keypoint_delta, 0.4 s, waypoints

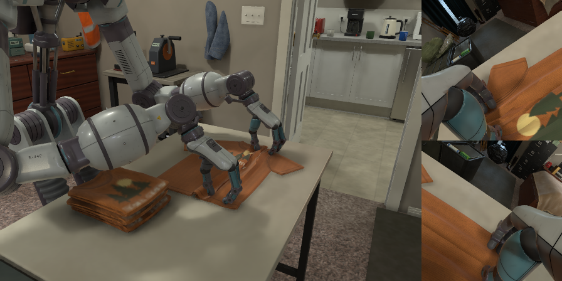R 31 494 804, 0 100 0, 88 0 -48, 33, tips 22 32 152, 30 86 154, 6 86 154. L 202 494 1114, 0 100 0, -88 0 48, 34, tips 22 -32 152, 30 -86 154, 6 -86 153. Base. Camera 515, 1 39 92, 100 -1 0

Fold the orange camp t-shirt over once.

R501504499527499485469500518t502532490i500478494m501486497 L501504500528500484469501517t503469491i499523495m500514497 B500500500
